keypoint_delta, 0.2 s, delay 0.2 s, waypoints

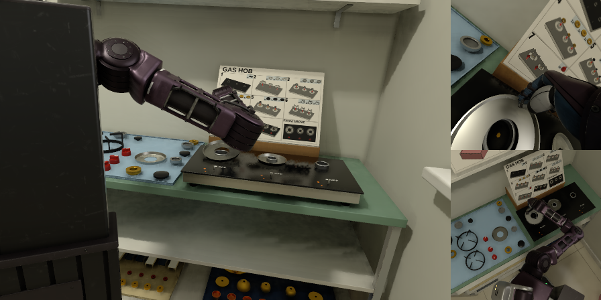R 22 314 1024, 1 100 3, 29 -3 96, 0, tips 12 34 105, 20 44 106, 5 45 105, -8 34 48, -18 34 44. Base. Camera 417, 2 33 94, 100 -6 0

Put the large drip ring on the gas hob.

R501500503500500501500500501t502518492i497490496m499492496r500500500l500500500 B500500501
